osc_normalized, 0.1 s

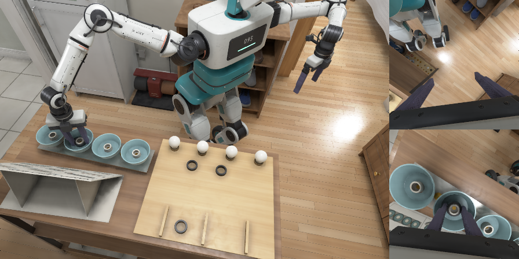R -45 -713 70, 0 0 -100, 45 89 0, 45. L 344 250 163, 0 0 -100, 0 100 0, 128. Base. Camera 695 -714 935, -46 39 -79, 61 79 3

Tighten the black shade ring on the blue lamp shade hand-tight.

[0.000, 0.000, 0.000, 0.000, 0.000, -0.089, 0.07, 0.000, 0.000, 0.000, 0.000, 0.000, 0.000, -1.00, 0.000, 0.000, 0.000]
